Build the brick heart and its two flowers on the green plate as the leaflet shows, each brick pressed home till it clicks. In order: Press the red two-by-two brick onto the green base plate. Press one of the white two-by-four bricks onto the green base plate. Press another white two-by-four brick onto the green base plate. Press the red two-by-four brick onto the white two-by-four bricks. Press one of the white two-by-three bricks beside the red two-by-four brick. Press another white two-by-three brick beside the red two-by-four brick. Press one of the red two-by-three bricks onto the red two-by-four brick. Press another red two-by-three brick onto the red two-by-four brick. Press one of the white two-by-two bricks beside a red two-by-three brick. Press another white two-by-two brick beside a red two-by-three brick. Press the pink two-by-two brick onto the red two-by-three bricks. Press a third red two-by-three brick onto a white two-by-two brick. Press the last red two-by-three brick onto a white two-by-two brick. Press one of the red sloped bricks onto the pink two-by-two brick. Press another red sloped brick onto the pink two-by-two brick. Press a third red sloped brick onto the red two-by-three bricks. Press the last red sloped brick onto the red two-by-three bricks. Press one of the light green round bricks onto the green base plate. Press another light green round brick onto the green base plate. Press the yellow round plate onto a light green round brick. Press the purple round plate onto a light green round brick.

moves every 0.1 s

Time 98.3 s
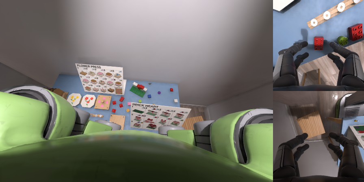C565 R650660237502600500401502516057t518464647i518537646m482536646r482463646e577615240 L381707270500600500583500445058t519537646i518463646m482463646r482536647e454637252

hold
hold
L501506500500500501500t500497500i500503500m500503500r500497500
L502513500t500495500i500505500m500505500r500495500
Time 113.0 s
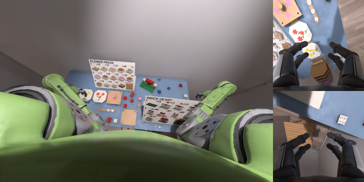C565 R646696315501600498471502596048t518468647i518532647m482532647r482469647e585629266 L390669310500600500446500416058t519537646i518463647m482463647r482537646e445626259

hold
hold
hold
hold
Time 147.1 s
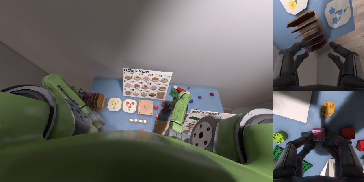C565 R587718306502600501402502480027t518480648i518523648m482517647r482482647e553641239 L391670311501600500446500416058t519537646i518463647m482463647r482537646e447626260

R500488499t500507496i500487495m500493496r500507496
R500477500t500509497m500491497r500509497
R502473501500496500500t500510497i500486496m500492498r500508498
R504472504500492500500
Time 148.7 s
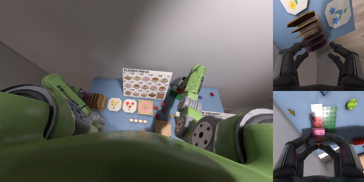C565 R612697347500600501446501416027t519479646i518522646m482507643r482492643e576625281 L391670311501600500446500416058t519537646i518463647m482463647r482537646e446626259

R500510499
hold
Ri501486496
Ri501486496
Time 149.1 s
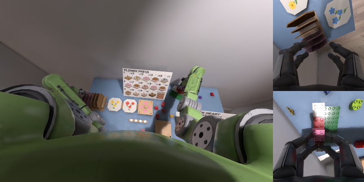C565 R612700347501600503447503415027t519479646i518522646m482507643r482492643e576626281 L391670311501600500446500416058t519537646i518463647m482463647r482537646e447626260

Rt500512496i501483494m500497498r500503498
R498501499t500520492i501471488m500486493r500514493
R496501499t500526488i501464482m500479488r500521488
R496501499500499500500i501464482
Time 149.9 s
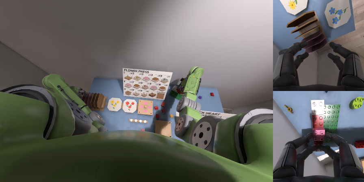C565 R611701347501600503448503415025t519481646i518521646m482505641r482494641e576627281 L391670311501600500446500416058t519537646i518463647m482463647r482537646e447626259

R500501499i502462481
Ri502462481
Ri502462481
R500500499i502462481
Ri502462481
Ri502462481
Ri502462481
R501500499t499527488i502462481
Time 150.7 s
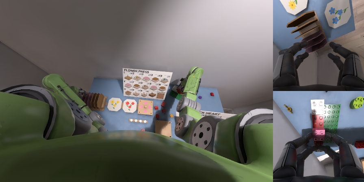C565 R611701347501600503448503415025t519481646i518521646m482505641r482494641e576627281 L391670311501600500446500416058t519537646i518463647m482463647r482537646e447626260

R502500499i502462481
Ri502462481
R501501498i502462481
R500501497i502462481
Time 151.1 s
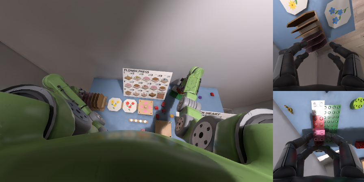C565 R611701347501600503448503415025t518481646i518522646m482505641r482494641e576627281 L391670311501600500446500416058t519537646i518463647m482463647r482537646e447626260

R499501498i502462481
R499501499i502462481
Ri502462481
R500502499i502462481
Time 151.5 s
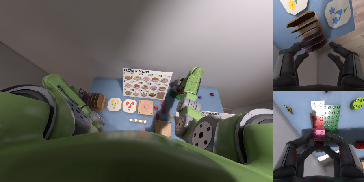C565 R611701347501600503448503415025t518481646i518522646m482505641r482494641e576627281 L391670311501600500446500416058t519537646i518463647m482463647r482537646e447626260

R500503499i502462481
R500504499i502462481
R500506499i502462481
R500508499i502462481
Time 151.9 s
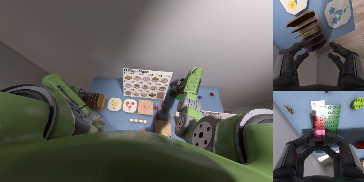C565 R612702348501600503448503415025t518481646i518522646m482505641r482494641e576627282 L391670311501600500446501416058t519537646i518463647m482463647r482537646e447626260

R500509499i502462481
R500508499i502462481
Rt501525488i502461481
Ri502461481
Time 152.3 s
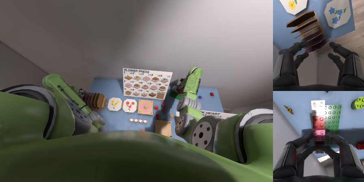C565 R612703348502600503448503415025t518482646i518522646m482505641r482494641e577627283 L392670311501600500446501416058t519537646i518463647m482463647r482537646e447626261

Ri502461481
R500508498i502461481
Rt500519492i502469487m500484491r500516491
R500506498t500507498i501489497m500494498r500506498
R500505498t500499500i500500501m500501500r500499500
R500504498t500499500i500501500r500499500
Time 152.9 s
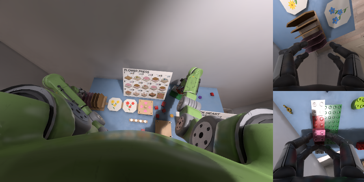C565 R612703348501600502448503415028t518479646i518524647m482506642r482493642e576627282 L391670311501600500446500416058t519537646i518463647m482463647r482537646e447626260

R500501498t500499500i500501500m500501500r500499500
Rt500498500i500501500m500502500r500498500
R500496498t500495500i500505500m500508501r500492501
R500486499t500487500i500511500m500520503r500480503
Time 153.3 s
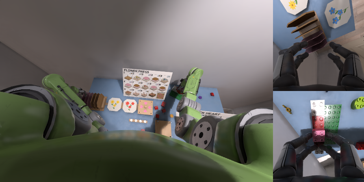C565 R611702347501600503448503415036t518475646i518527647m482511643r482488642e576627281 L391669311501600500446500416058t519537646i518463647m482463647r482537646e447626259

R499476499t500485500i500514500m500525504r500475504
R494475493500497500500t500490500i500509500m500521503r500480503
R488480485499493501500i500503500r500488502
R478489474499490501500
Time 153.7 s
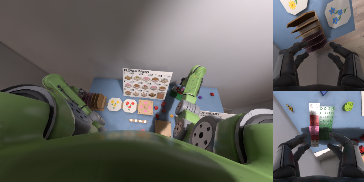C565 R608693343500600503454503411059t518463646i518538647m482535646r482465646e573628276 L391670311501600500446500416058t519537646i518463647m482463647r482537646e446626259

R471497465499487501500m500503500
R467504461499486501500
R469507462499487501500r500499500
R475511470499489501500
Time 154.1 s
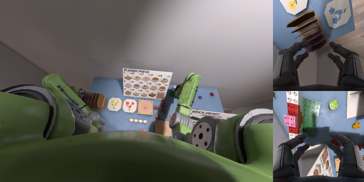C565 R595694327499600502472502404058t518463646i518537647m482537646r482464647e564633261 L391670311501600500446500416058t519537646i518463647m482463647r482537646e447626260

R482513480499491501500
R491509490
R497503496
hold
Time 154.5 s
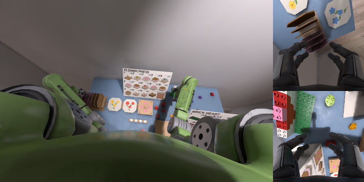C565 R591697323499600502477501403058t518463646i518537647m482537646r482463647e561635255 L391670311501600500446500416058t519537646i518463647m482463647r482537646e447626260

hold
hold
B496503500
B488508500
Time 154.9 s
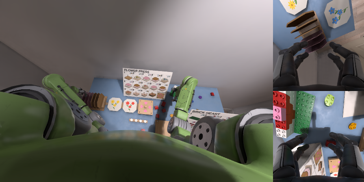C565 R591698323498600501477501403058t518463646i518537647m482537646r482463647e560634254 L391669310501600500446500416058t519537646i518463647m482463647r482537646e446626259

B480515500
B472521500
B465526500
B459530501
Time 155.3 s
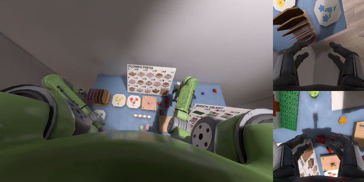C565 R590697322498600501477501403058t518463646i518537647m482537646r482463647e561634256 L391669310501600500446500416058t519537646i518463647m482463647r482537646e448626261

B454533501
B450536500
B447538500
B446540500
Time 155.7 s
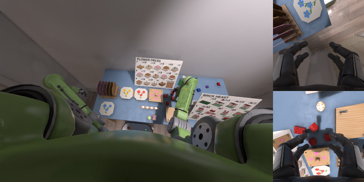C565 R591697323498600501477501403058t518463646i518537647m482537646r482463647e563634257 L391670311501600500446500416058t519537646i518463647m482463647r482537646e449626262

B446540500
B447539501
B449537501
B452534500
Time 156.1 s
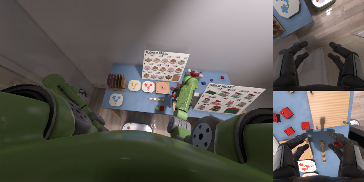C565 R592697324499600502477501403058t518463646i518537647m482537646r482463647e564635258 L392670311501600500446501416058t519537646i518463647m482463647r482537646e450626263

R502501500 B458531500
B464527500
B470521500
B477516500
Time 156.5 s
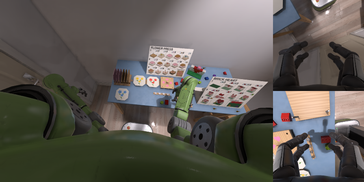C565 R592697324499600502477501403058t518463646i518537647m482537646r482463647e563635257 L392670312501600500446501416058t519537646i518463647m482463647r482537646e449626262

B486510500
B494505500
hold
hold
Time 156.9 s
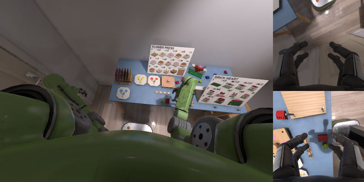C565 R592697323499600502477501403058t518463646i518537647m482537646r482463647e561635255 L392670311501600500446501416058t519537646i518463647m482463647r482537646e447626260

hold
hold
hold
R492509492501497499500t500498500i500502500m500502500r500498500
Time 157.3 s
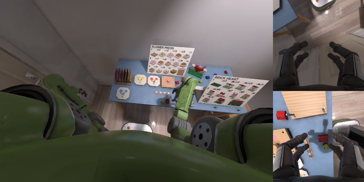C565 R591698323499600502478501403058t518463646i518537647m482537646r482463647e560635255 L391670311501600500446500416058t519537646i518463647m482463647r482537646e447626260

R486520488501495499500
R485523487501495499500r500498500
R488519489500496499500
R492511493500497500500
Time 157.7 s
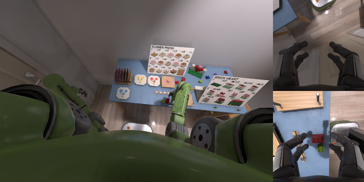C565 R585707318500600502485502401062t518461646i518539647m482538646r482462647e557637249 L391670311501600500446500416058t519537646i518463647m482463647r482537646e447626260

hold
hold
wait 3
R501500499
hold
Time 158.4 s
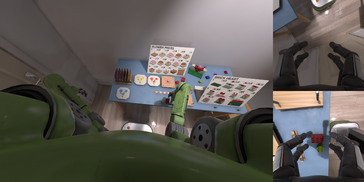C565 R585707318500600502485502401062t518461646i518539647m482538646r482461647e557637248 L391670311501600500446500416058t519537646i518463647m482463647r482537646e447626260

hold
hold
R501503502
R501508504501501501500
R500518502
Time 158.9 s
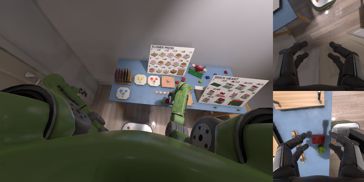C565 R585708319500600502485502401062t518461646i518539647m482538646r482461647e558637249 L391670311501600500446500416058t519537646i518463647m482463647r482537646e447626260

R500527499500500500500
R500523499
R500514499
R500506499
